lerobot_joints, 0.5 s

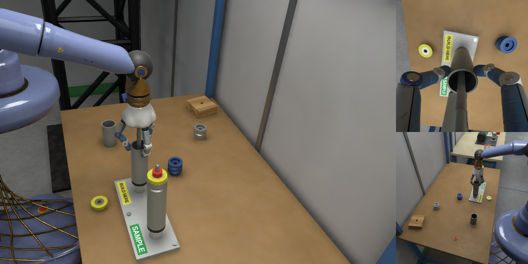R joints -92 -65 -111 94 -65 69 18, 409 -361 183, 0 0 -100, 93 -37 0, 43, tips 0 -30 146, 26 15 146, -25 15 146. Torso joints 585. Base. Camera 212 -1103 791, 37 72 -58, 91 -40 9
{"j1.pos": -91.7, "j2.pos": -65.2, "j3.pos": -111.0, "j4.pos": 94.2, "j5.pos": -65.0, "j6.pos": 69.3, "j7.pos": 18.1, "grip.pos": 31, "thumb_x.pos": 0.0, "thumb_y.pos": -29.6, "thumb_z.pos": 146.2, "index_x.pos": 26.2, "index_y.pos": 14.9, "index_z.pos": 146.3, "middle_x.pos": -25.4, "middle_y.pos": 14.8, "middle_z.pos": 146.1, "t1.pos": 585.4, "forward.pos": 0.0, "left.pos": 0.0, "turn_left.pos": 0.0}

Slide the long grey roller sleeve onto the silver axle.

{"j1.pos": -91.2, "j2.pos": -63.8, "j3.pos": -109.7, "j4.pos": 94.1, "j5.pos": -63.6, "j6.pos": 70.4, "j7.pos": 17.5, "grip.pos": 34, "thumb_x.pos": 0.0, "thumb_y.pos": -32.8, "thumb_z.pos": 146.5, "index_x.pos": 29.0, "index_y.pos": 16.6, "index_z.pos": 146.7, "middle_x.pos": -27.9, "middle_y.pos": 16.4, "middle_z.pos": 146.5, "t1.pos": 585.4, "forward.pos": 0.1, "left.pos": 0.2, "turn_left.pos": 0.0}
